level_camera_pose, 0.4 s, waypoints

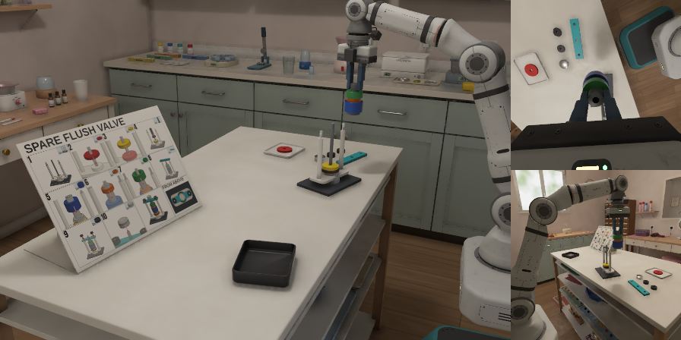R 303 313 1550, 0 100 0, 71 0 -70, 25. Base. Camera 597, 0 35 93, 100 0 0
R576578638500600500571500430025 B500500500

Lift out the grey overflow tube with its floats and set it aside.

R580591642500600500571500430000
